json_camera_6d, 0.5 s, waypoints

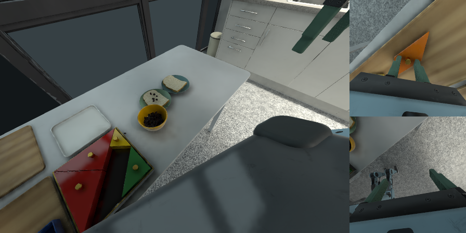R 317 -169 258, 0 58 81, 89 -37 26, 110. L -738 181 372, 0 58 81, 100 6 -5, 34. Base. Camera 443, 0 -58 -81
{"right": {"position": [0.317, -0.169, 0.258], "rotation": [-0.454, -0.725, 0.518, 0.891, -0.369, 0.264], "gripper": 0.110}, "left": {"position": [-0.738, 0.181, 0.372], "rotation": [0.078, -0.812, 0.579, 0.997, 0.063, -0.046], "gripper": 0.034}, "base": [0.000, 0.000, 0.000]}

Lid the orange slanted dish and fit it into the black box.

{"right": {"position": [0.318, -0.170, 0.259], "rotation": [-0.454, -0.725, 0.518, 0.891, -0.368, 0.265], "gripper": 0.110}, "left": {"position": [-0.738, 0.185, 0.377], "rotation": [0.079, -0.812, 0.579, 0.997, 0.064, -0.047], "gripper": 0.000}, "base": [0.000, 0.000, 0.000]}
